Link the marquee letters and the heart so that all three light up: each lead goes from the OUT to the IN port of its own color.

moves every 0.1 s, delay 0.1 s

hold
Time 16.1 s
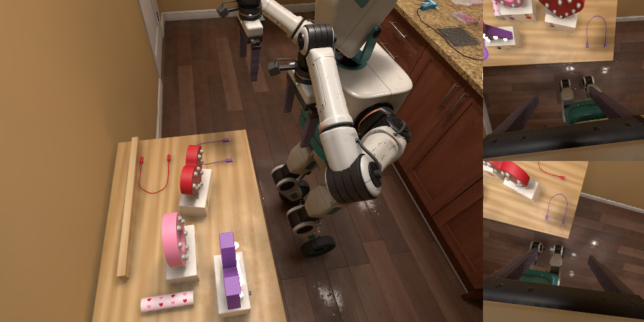C554 R508646457500600500477500597128e507613524 L541648389500600500476500597128e554613322

B502500500
B506500500
B507500500
hold
B502500500
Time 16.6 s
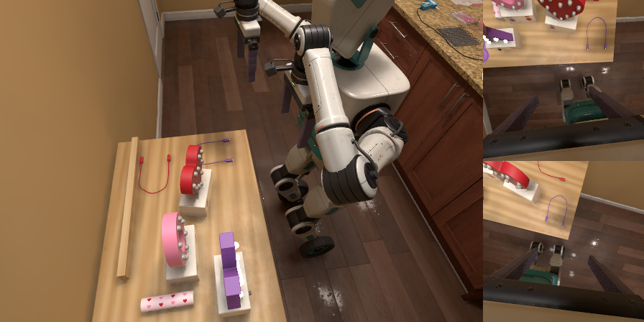C554 R505646456500600500477500597128e505613523 L538648388500600500476500597128e552613322

hold
B502500500
B503500500
B505500500
B505500500
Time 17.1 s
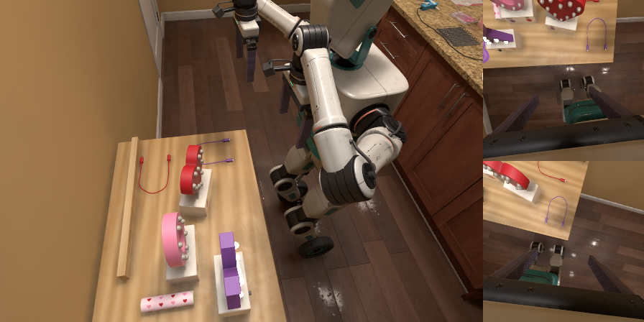C554 R505646456500600500477500597128e505613523 L537648388500600500476500597128e551613322

B506500500
B507500500
B508500500
B508500500
B508500500
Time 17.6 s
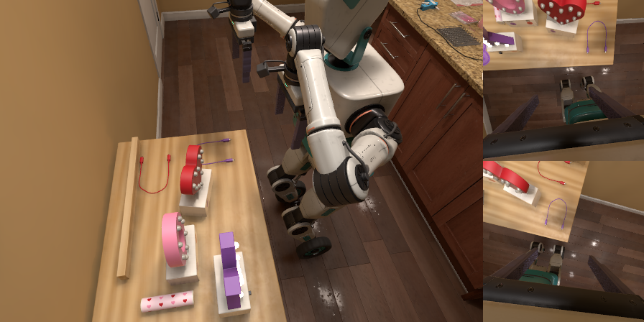C554 R501646455500600500477500597128e501613522 L534648387500600500476500597128e548613321

B509500500
B510500500
B510500500
B510500500
B510500500
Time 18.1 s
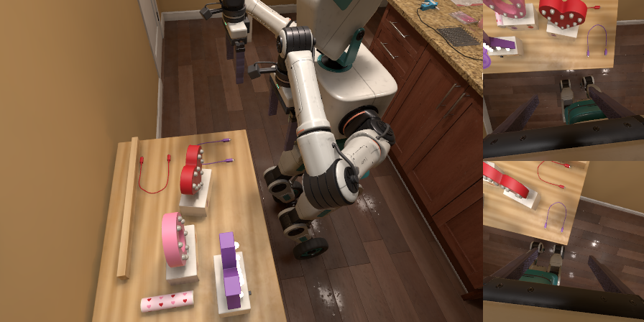C554 R495646453500600500477500597128e495613521 L528648386500600500476500597128e542613319

B511500500
B511500500
B511500501
B510500501
B510500500
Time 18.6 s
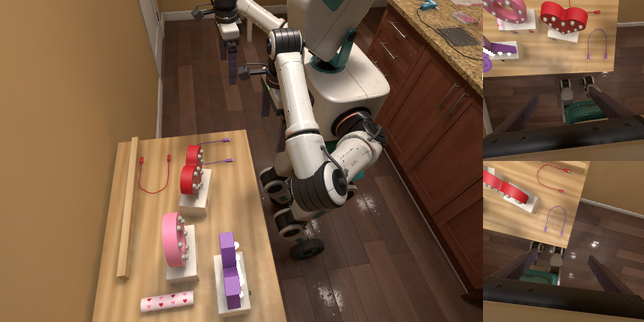C554 R490646452500600500477500597128e490613520 L523648385500600500476500597128e538613318

B510500500
B510500500
B509500500
B509500500
B508500500
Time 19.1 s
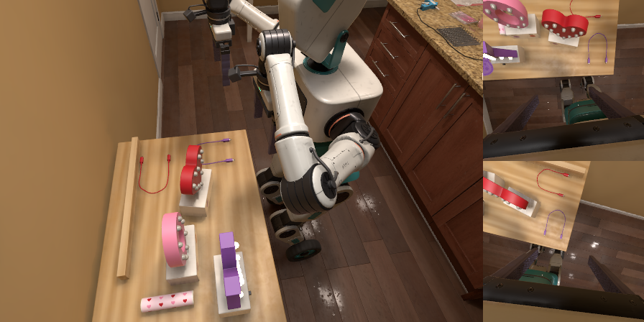C554 R485646451500600500477500597128e484613518 L518648383500600500476500597128e531613317

B508500500
B507500500
B506500500
B505500500
B505500500
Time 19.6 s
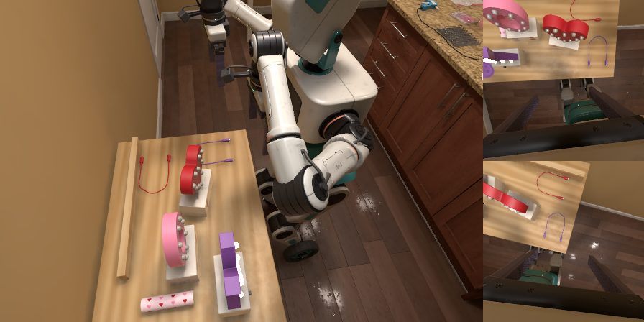C554 R481646450500600500477500597128e481613517 L514648382500600500476500597128e528613316

B504500500
B503500500
hold
hold
hold
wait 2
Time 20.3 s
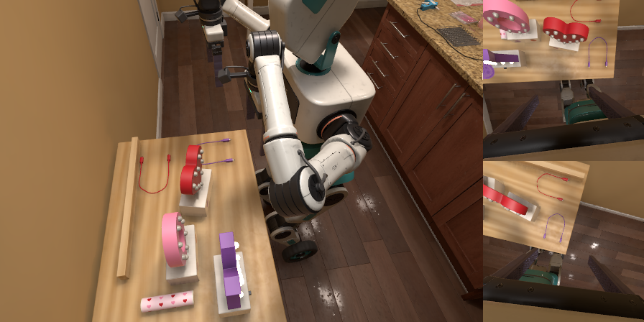C554 R480646449500600500477500597128e479613517 L513648382500600500476500597128e527613315

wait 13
L491507496500496502500e506500495
L482515490500492504500e514499489
L479525483500486506500e523500483
L479533477499481509490e525507479
L482538473498478511500e522514479
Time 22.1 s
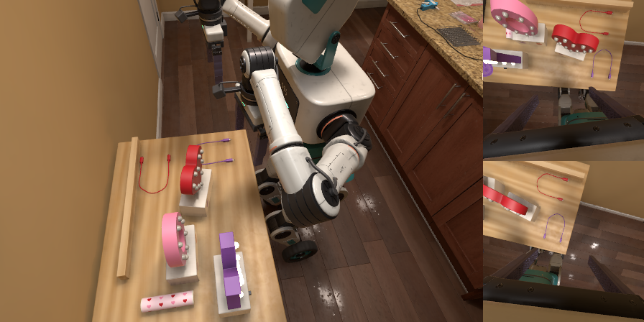C554 R480646449500600500477500597128e479613517 L505657377493600499461499592128e532612311

L486541472497476512470
L488543471496475512500
L488543469495474511467
L488543468494473511500
L489543468493473510480
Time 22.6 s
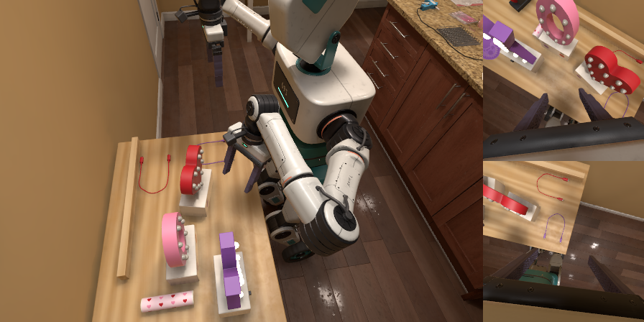C554 R480646449500600500477500597128e479613517 L497682358475595481421491560078e542624301

L491543468492473509500
L491543467490473509481e485516504
L492543468490473508500e481517507
L493543469490474506500e478519510
L495541469490475505500e477512513
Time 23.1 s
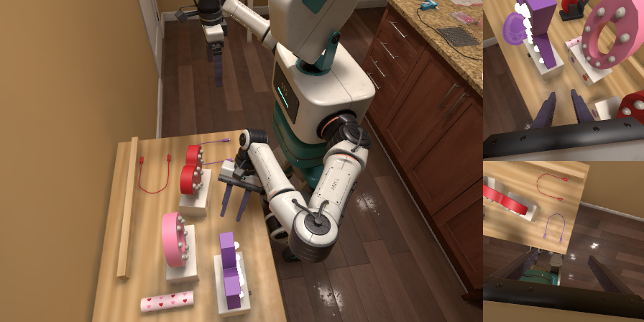C554 R480646449500600500477500597128e479613517 L493704343477587456403485520039e536632302

L496537469490478504500e481511511
L497531472492482503500e487514508
L498526476494487502500
L499519481496491501500
L500513487498495500500
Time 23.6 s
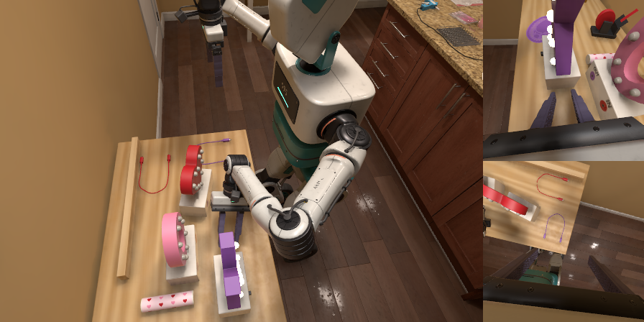C554 R480646449500600500477500597128e479613517 L491722327491578438403480489039e528640307

L500506493499498500500
L500502498
hold
hold
L500500498
L501500494
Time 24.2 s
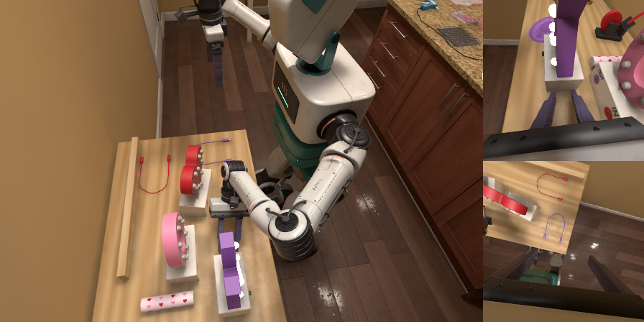C554 R480646449500600500477500597128e479613517 L491724324493577437403480486039e528642306

L501500491
L501500488
L502500485
L504500478
L504500474
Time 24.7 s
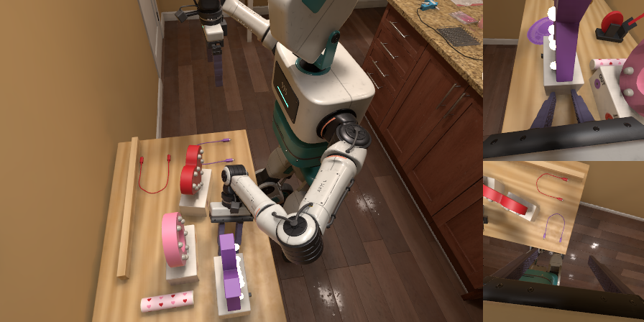C554 R480646450500600500477500597128e479613517 L491724320493578438403480487039e532641304

L504501474
L504501478
L503500483
L503500488
hold
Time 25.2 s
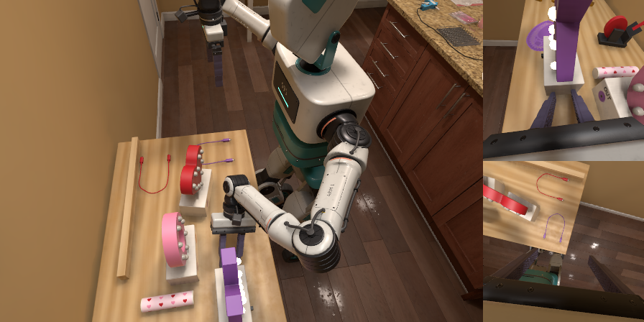C554 R480646450500600500477500597128e479613517 L493724312492578438403480487039e540640299

hold
hold
R498500511e506500512 L502498507499497500500
R496500525e513501525 L503495520500495499500
R494501540e521502536 L505493535502494499500
R493502548e529502542 L507492544503492499500e470497519
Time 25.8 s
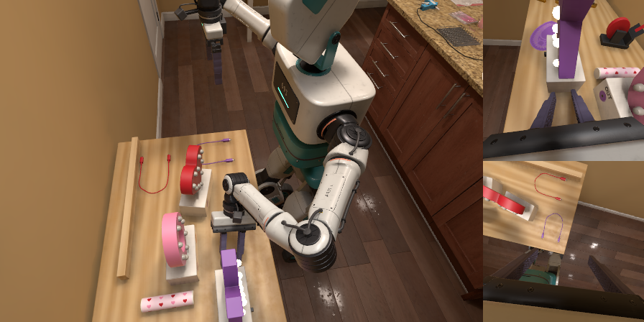C554 R479646454500600500476500597128e482613522 L494723315495578437403480483039e536640301

R492502551e535501543 L510493549504490499500e464489526
R492501552e538501539 L511494550504489499503e463482531
R492500553e540500534 L512496550504488499500e466487532
R493500552e540499529 L513497551504488499500e470489533
R494500546e536499522 L513498551505488499500e474493532
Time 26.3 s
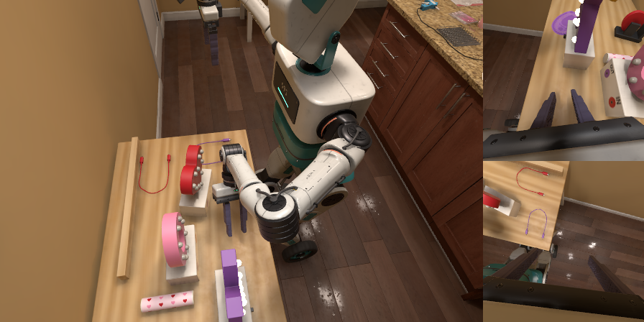C554 R475647482500600499476501597128e501614544 L499720341507582443408483465039e518635315

R495501540e530499516 L513499551505487500494e477499530
R495500533e524499511 L512500552505487500500e479495533
R497500526e518498507 L511500553505487500500e481495534
R499500515e510498503 L509501553505487500504e483502532
L507502554506486501500
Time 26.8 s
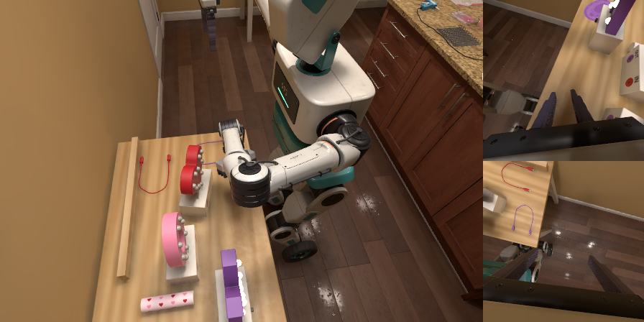C554 R472648503501600499476501597128e517614553 L505719370520586452419487443036e505632334

L503503554506484502500
L498503554506483502500
L493501553507481502500
L488499551508478504503
L480498545508476505500
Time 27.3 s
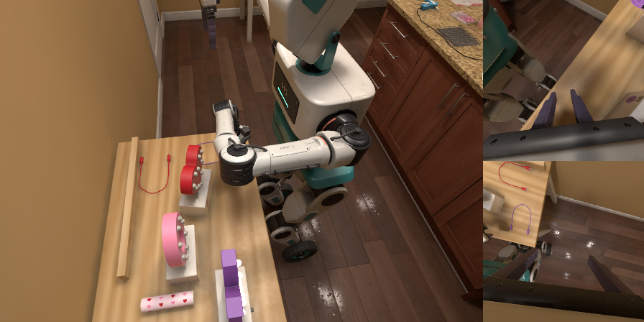C554 R472648504500600500477500597128e517614553 L506720399529591469441492419036e499637349

R500500500 L473497538507475506496
L472497528506476506500
L474500520506480505500
L480505512504485504506
L487508507502490504500
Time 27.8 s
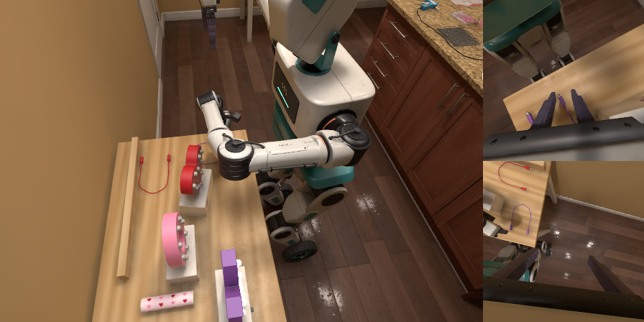C554 R472648504500600500477500597128e517614553 L493719418529596494482499402039e498639353

L494506503501495502500
hold
hold
hold
hold
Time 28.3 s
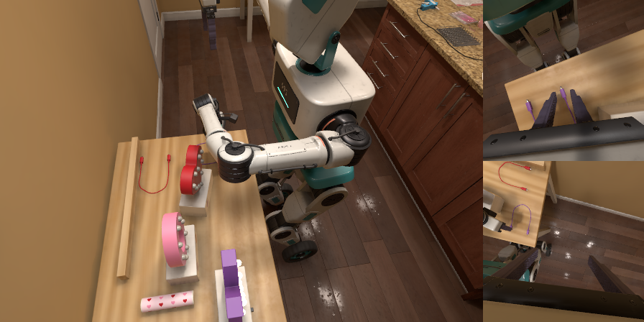C554 R472648504500600500477500597128e517614553 L490721420526596498491501400035e498640353

hold
L500510501
L500519502
L500521502
L500518502
L500513501
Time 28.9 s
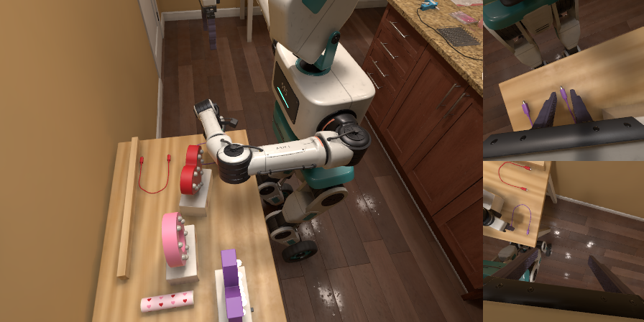C554 R472648504500600500477500597128e517614553 L489728421527596498491501400035e497643354

L501508500
L500503500500499501500
hold
L500500500
L500500500500500500465
hold
